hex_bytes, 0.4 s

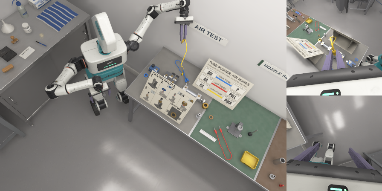R -209 1531 714, 0 100 0, -90 0 -45, 128. L 403 1259 1099, 9 78 -62, -99 0 -15, 14. Base. Camera 2592, 7 90 44, 100 -8 0

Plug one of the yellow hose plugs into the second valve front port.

800800800800800800000800800800800800800FFA800800800
